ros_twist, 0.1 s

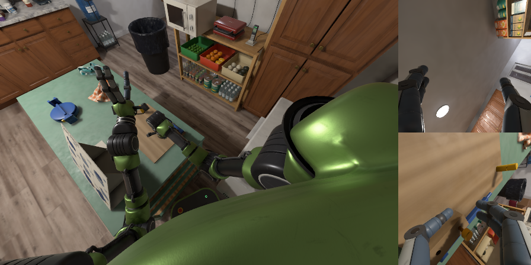R 608 -1 73, 66 2 -75, 75 2 66, 42, tips 0 -30 145, 12 29 146, -12 29 147. L 556 49 535, 61 -22 76, 72 -26 -65, 126, tips 0 75 145, 12 -74 147, -12 -74 147. Base. Camera 93 -28 818, 45 -22 -87, -43 -90 0

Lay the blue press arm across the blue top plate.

right_twist: {linear: {x: 0.077, y: -0.050, z: 0.031}, angular: {x: 0.49, y: 0.37, z: -1.01}}
right_gripper: {position: 0.042}
right_thumb: {thumb_x: 0.000, thumb_y: 0.000, thumb_z: 0.000}
right_index: {index_x: 0.000, index_y: 0.000, index_z: 0.000}
right_middle: {middle_x: 0.000, middle_y: 0.000, middle_z: 0.000}
left_twist: {linear: {x: 0.000, y: 0.000, z: 0.000}, angular: {x: 0.00, y: 0.00, z: 0.00}}
left_gripper: {position: 0.126}
left_thumb: {thumb_x: 0.000, thumb_y: 0.000, thumb_z: 0.000}
left_index: {index_x: 0.000, index_y: 0.000, index_z: 0.000}
left_middle: {middle_x: 0.000, middle_y: 0.000, middle_z: 0.000}
cmd_vel: {linear: {x: 0.000, y: 0.000}, angular: {z: 0.00}}
